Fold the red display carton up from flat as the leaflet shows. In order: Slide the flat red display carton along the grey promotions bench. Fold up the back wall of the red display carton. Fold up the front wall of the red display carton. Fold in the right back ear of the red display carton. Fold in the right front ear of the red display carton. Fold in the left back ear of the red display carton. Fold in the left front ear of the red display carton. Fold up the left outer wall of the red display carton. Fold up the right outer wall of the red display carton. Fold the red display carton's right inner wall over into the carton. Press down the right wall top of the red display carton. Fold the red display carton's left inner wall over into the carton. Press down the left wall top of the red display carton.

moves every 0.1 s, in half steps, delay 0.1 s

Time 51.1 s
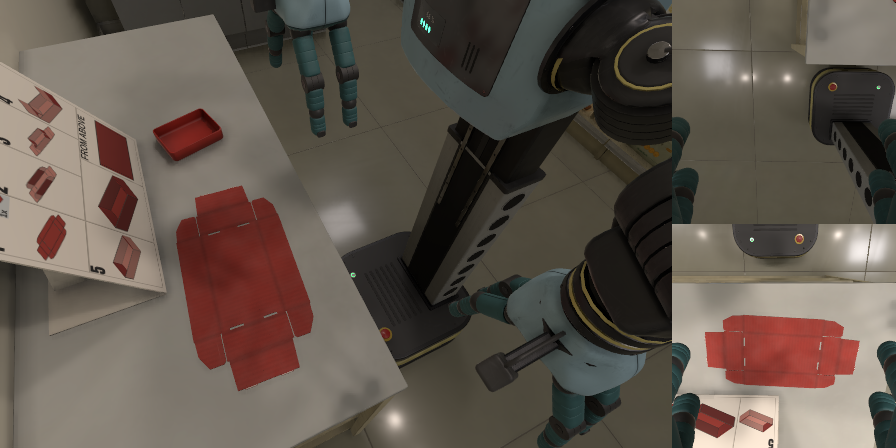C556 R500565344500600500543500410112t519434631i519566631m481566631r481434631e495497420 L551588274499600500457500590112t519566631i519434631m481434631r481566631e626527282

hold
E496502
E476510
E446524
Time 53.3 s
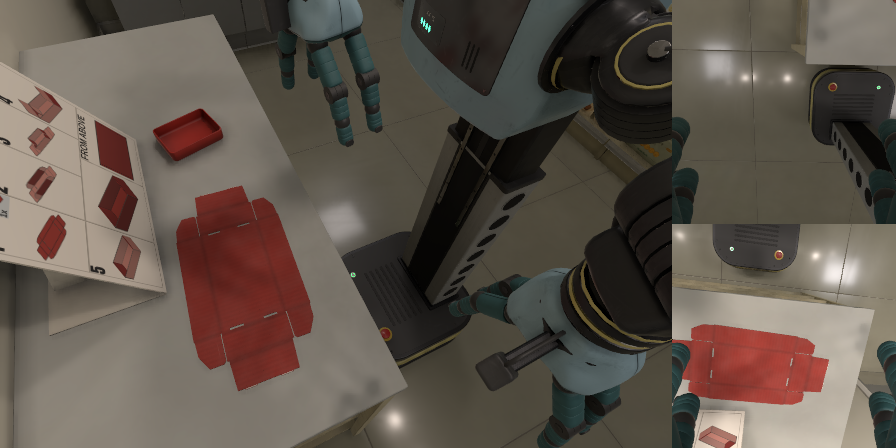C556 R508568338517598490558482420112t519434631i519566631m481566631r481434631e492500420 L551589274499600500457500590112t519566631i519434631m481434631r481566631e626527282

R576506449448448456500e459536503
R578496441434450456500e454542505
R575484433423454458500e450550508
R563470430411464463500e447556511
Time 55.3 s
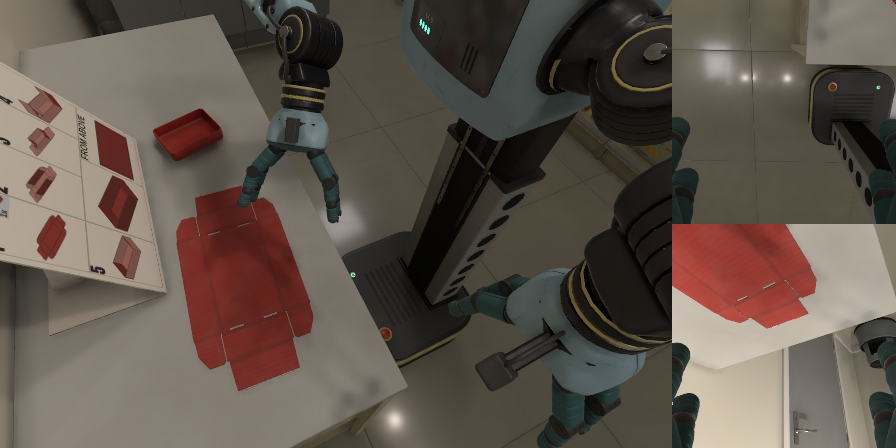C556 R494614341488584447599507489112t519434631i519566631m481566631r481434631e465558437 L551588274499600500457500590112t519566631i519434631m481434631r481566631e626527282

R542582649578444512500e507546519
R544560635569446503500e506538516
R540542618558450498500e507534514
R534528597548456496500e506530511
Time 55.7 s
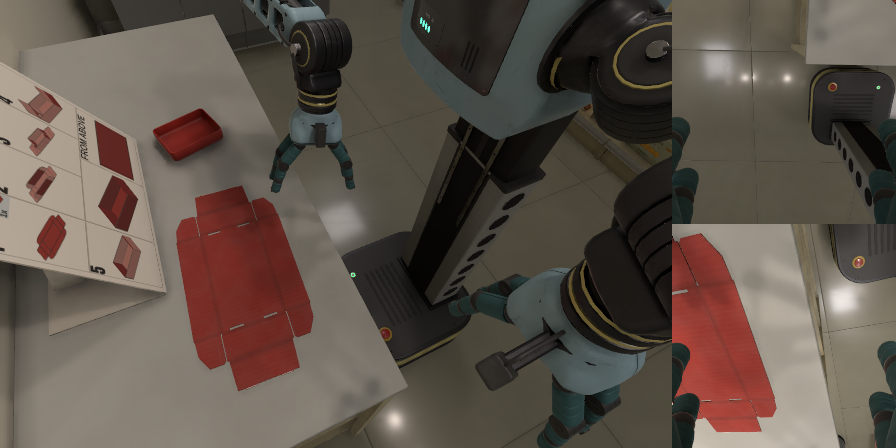C556 R501627365495598482596509525112t519434631i519566631m481566631r481434631e466565441 L551589274499600500457500590112t519566631i519434631m481434631r481566631e626527282

R527518576536464494500e507524508
R520510553525474494500
R512504532515486496500
hold
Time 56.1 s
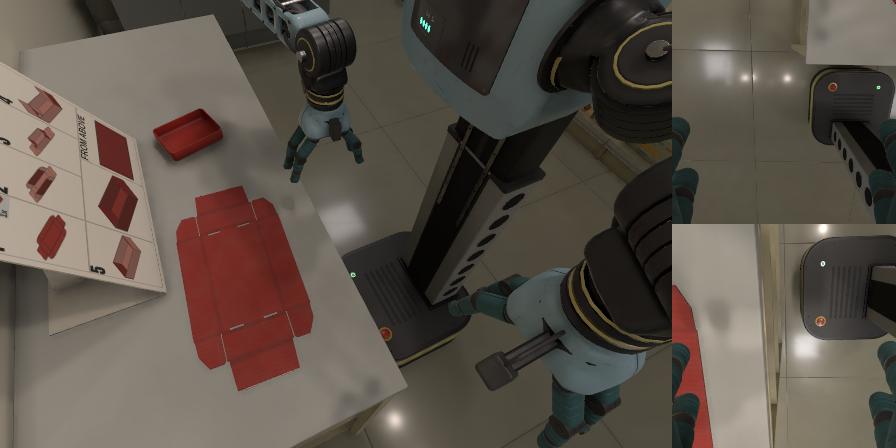C556 R505629376500600499590501543112t519434631i519566631m481566631r481434631e467568443 L551589274499600500457500590112t519566631i519434631m481434631r481566631e626527282

R502500505
hold
hold
hold
hold
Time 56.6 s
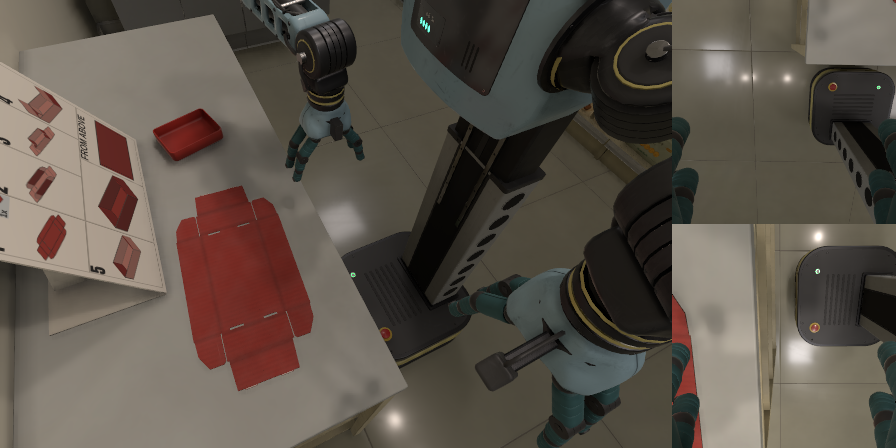C556 R505629376500600500590500543112t519434631i519566631m481566631r481434631e467568443 L551589274499600500457500590112t519566631i519434631m481434631r481566631e626527282

R502498505
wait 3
R501500503
L496500509503500503500
L481506522511498509500
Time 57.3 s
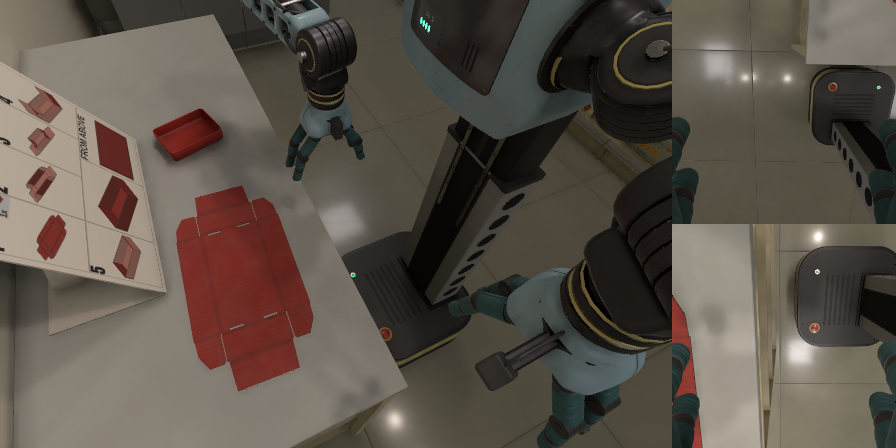C556 R505629377500600500590500543112t519434631i519566631m481566631r481434631e467568443 L551589274498600500457499590112t519566631i519434631m481434631r481566631e626527282

L457512542523494517500
L431514563538488528500
L405510586555480538500
L383500607572472544500
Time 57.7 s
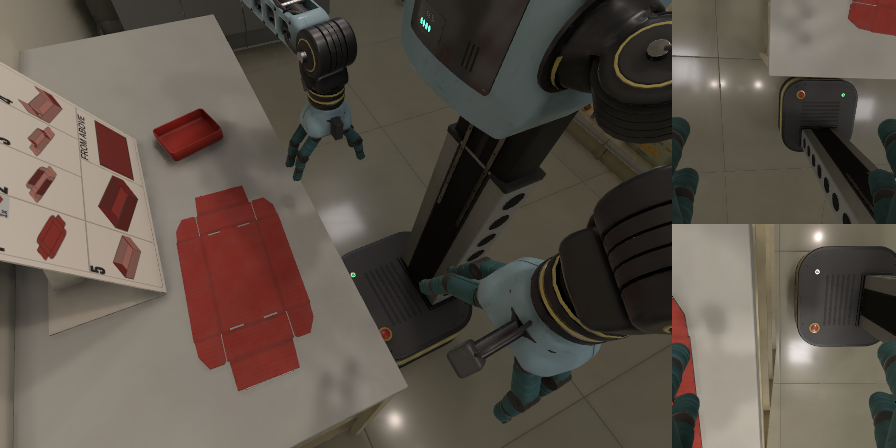C556 R505629377500600500590500543112t519434631i519566631m481566631r481434631e467568443 L540591284484597519454475585112t519566631i519434631m481434631r481566631e624532278

L363480620588462547500
L349458622603450545500
L339436611617436538500
L335422587629424526500
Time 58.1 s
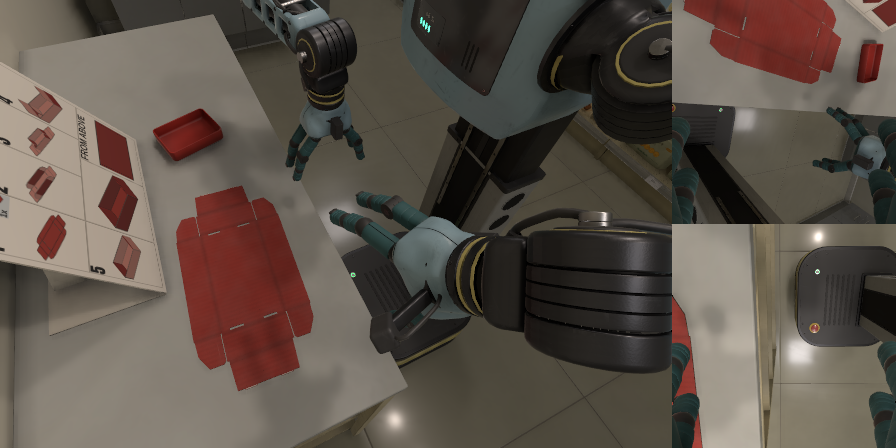C556 R505629377500600500590500543112t519434631i519566631m481566631r481434631e467568443 L513585305451565558449425541112t519566631i519434631m481434631r481566631e616542270

L333426553639412509500
L335454519645404487500
L340502493646400464500
L358566483641400442500
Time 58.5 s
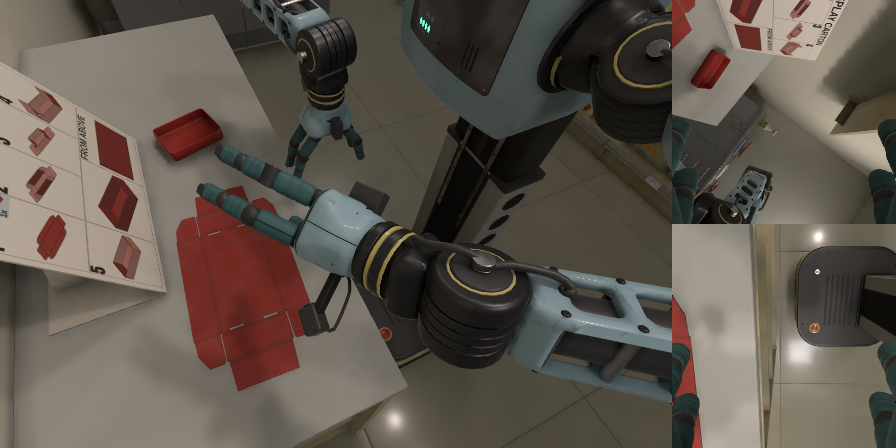C556 R505629377500600500590500543112t519434631i519566631m481566631r481434631e467568443 L483575310418516555450433446112t519566631i519434631m481434631r481566631e602557263

L384632493631402417500e392588495
L422678517612410400500e387582505
L451676539583422395500
L469624552548440405500
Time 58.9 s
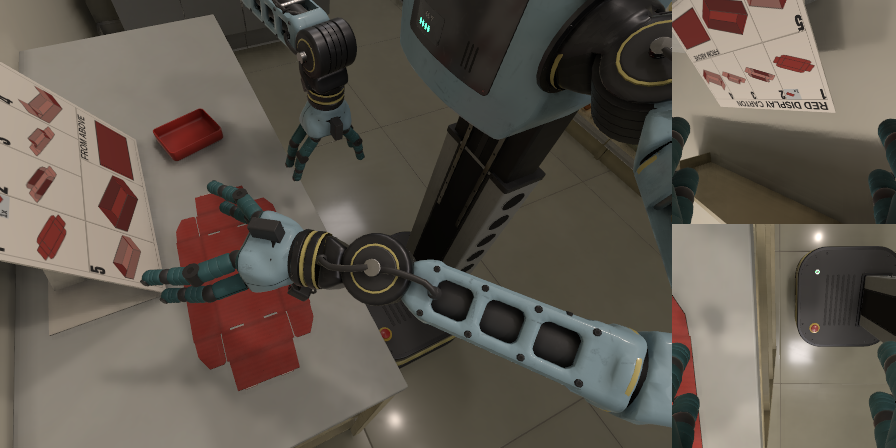C556 R505629377500600500590500543112t519434631i519566631m481566631r481434631e467568443 L465600309409535522481512403112t519566631i519434631m481434631r481566631e584571263

L483564561520458414500e375528524
L504526572505478418500e376514531
L531508585497494421500e382504536
L554496589491508423500e389494539
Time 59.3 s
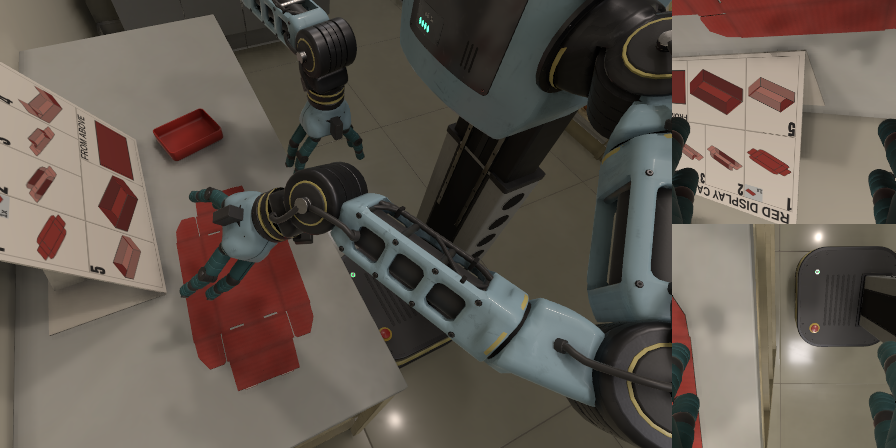C556 R505629377500600500590500543112t519434631i519566631m481566631r481434631e467568443 L465610320433574511508523403112t519566631i519434631m481434631r481566631e563575268

L568496569489512424500e405490538
L570512521488502426500e432496533
L566540458490482427500e466508522
L560560418490468431500e492518512
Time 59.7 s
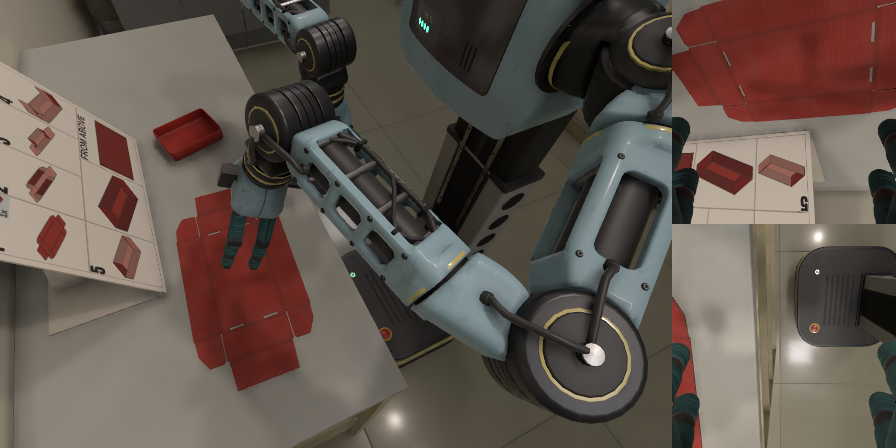C556 R505629377500600500590500543112t519434631i519566631m481566631r481434631e467568443 L477613326471596507516512402112t519566631i519434631m481434631r481566631e551574273

L555562409492464441500e506522507
L545548426493470457500e507518503
L532528455495482473500
L516512479498490486500
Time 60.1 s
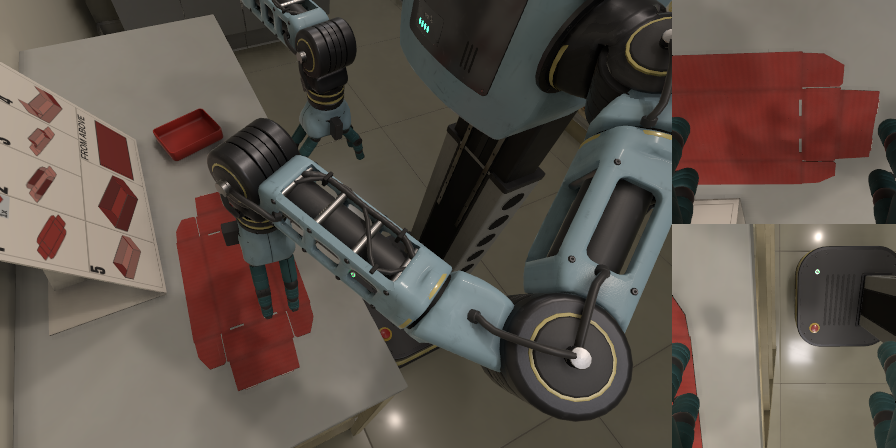C556 R505629377500600500590500543112t519434631i519566631m481566631r481434631e467568443 L486622312499600501535501406112t519566631i519434631m481434631r481566631e552577273

L507504494498496495500
hold
hold
hold
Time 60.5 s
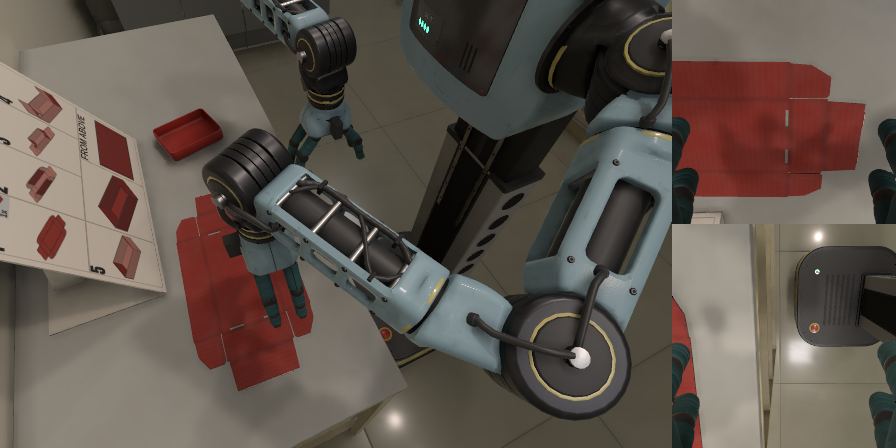C556 R505629377500600500590500543112t519434631i519566631m481566631r481434631e467568443 L486623311501600500536500407112t519566631i519434631m481434631r481566631e552578274

hold
hold
L502498501
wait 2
L502498501
Lt500506498i500494498m500494498r500506498
Lt500515492i500485492m500485492r500515492
Lt500523486i500477486m500477486r500523486
Lt500522484i500477484m500477484r500523484
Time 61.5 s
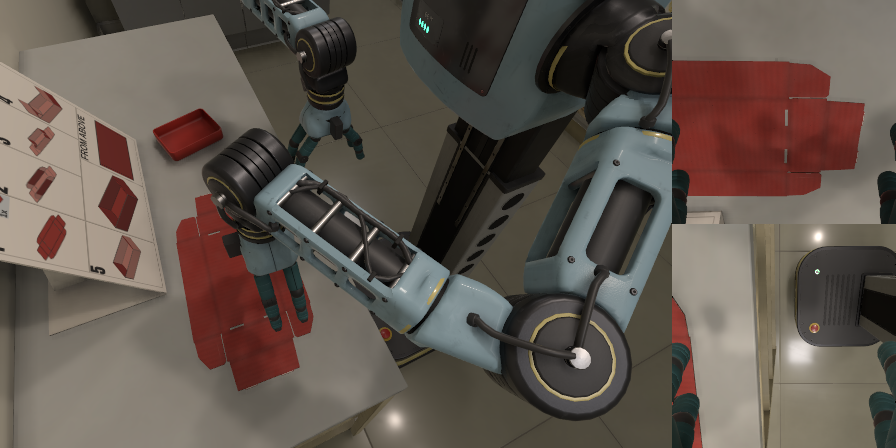C556 R505629377500600500590500543112t519434631i519566631m481566631r481434631e467568443 L486623311501600500536500407112t519580624i519421625m481421625r481579625e552578273

hold
hold
hold
hold
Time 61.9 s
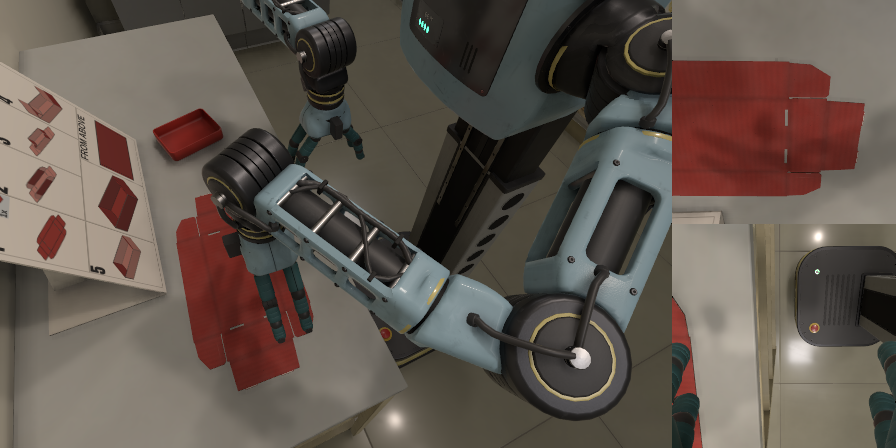C556 R505629377500600500590500543112t519434631i519566631m481566631r481434631e467568443 L486623311501600500536500407112t519594613i519406613m481406613r481594613e552578273

hold
Rt500494498i500506498m500506498r500494498
Rt500485492i500516492m500516492r500485492
Rt500477486i500523486m500523486r500477486
Rt500478484i500523484m500523484r500477484
hold
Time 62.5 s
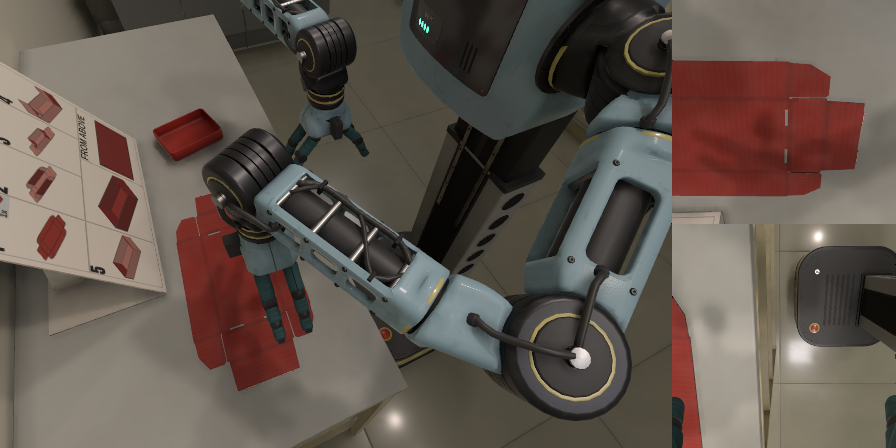C556 R505629377500600500590500543112t519415621i519583622m481583622r481417622e467568443 L486623311501600500536500407112t519594613i519406613m481406613r481594613e552578273

hold
hold
hold
R503504499t500508506i500492505m500493505r500507505 L494502504t500492505i500508505m500508505r500492505
